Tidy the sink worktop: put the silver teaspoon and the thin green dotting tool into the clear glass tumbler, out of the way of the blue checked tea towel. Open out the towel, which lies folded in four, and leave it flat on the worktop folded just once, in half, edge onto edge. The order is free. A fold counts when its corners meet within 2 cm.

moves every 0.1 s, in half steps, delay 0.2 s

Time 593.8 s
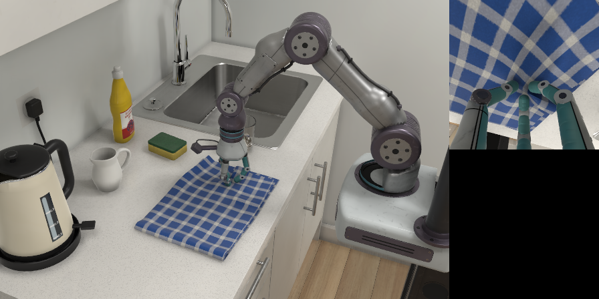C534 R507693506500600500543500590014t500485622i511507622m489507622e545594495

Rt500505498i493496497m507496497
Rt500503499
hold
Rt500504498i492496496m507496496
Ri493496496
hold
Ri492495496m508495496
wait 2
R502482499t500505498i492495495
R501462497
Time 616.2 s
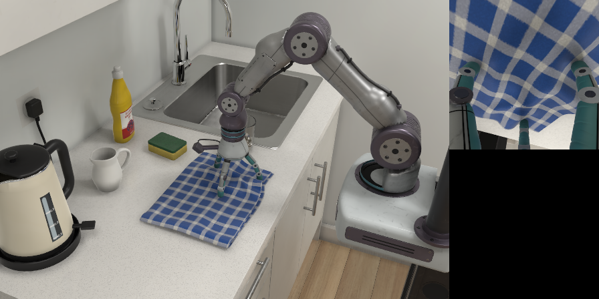C534 R508694508500600500543500590119t500432623i562536622m440535622e545595497

hold
Rt500502501i496498502
Rm501499501
hold
Rm501499502
Ri496498501
Rt500502500
Ri496498501m501500501
Rt500501500
Rm500500501
hold
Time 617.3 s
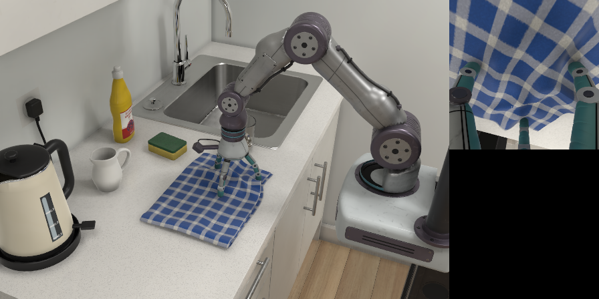C534 R508694508500600500543500590119t500432623i559534623m441534623e545595497

Ri498499501
Rt500500501
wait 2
Ri498499501
Rm502499500
hold
Rt500500499i499499501
hold
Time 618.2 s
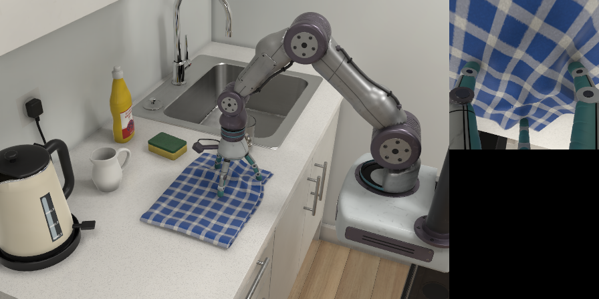C534 R508694508500600500543500590119t500432624i559534623m440534623e545595497

hold
hold
R497484504
R490466507499500498500
R479464516498498496500i500500499
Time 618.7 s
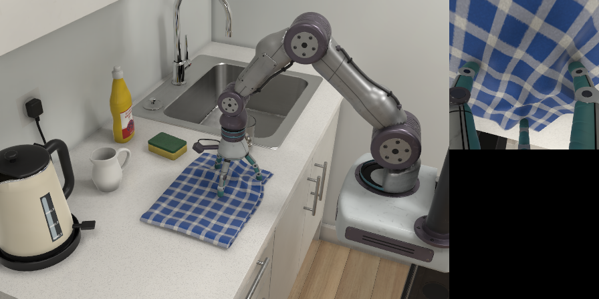C534 R508694508500600500543500590119t500431623i559534624m440534623e545595497

R466474525496498493500i501501499m499500500
R456486533497498490500
R454494533495496491500
R460498531496496493500
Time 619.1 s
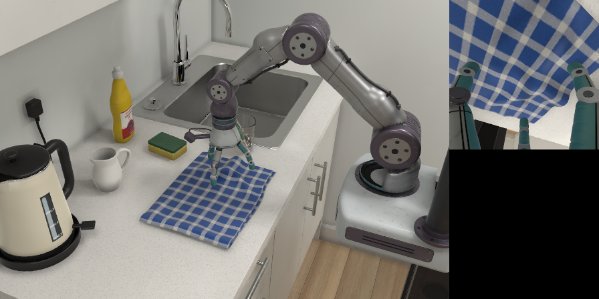C534 R502687511504600499542499591119t500432623i558534623m441534623e545595498

R469498526497498495500
R482500514
R496500505
hold
